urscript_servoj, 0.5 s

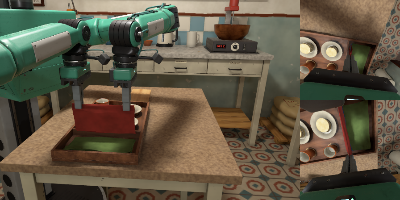R joints 87 33 -80 134 -85 98 -100, 364 -88 121, -1 -1 -100, 37 -93 0, 2. L joints 101 15 -97 103 100 -84 -71, 499 -32 120, 0 0 -100, 37 -93 0, 2. Torso joints 531. Base. Camera 855 -581 373, -43 84 -34, 89 46 1
servoj([1.5267, 0.5689, -1.3937, 2.3426, -1.4815, 1.7116, -1.7484]) # right
rq_move(250) # right
servoj([1.7685, 0.2650, -1.6866, 1.7989, 1.7411, -1.4663, -1.2439]) # left
rq_move(250) # left
set_torso([0.531])
set_base([0.000, 0.000, 0.0000])

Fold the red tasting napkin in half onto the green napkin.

servoj([1.5395, 0.5692, -1.4094, 2.3418, -1.4802, 1.6978, -1.7491]) # right
rq_move(243) # right
servoj([1.7671, 0.2679, -1.6874, 1.8003, 1.7395, -1.4658, -1.2453]) # left
rq_move(248) # left
set_base([0.000, 0.000, 0.0004])
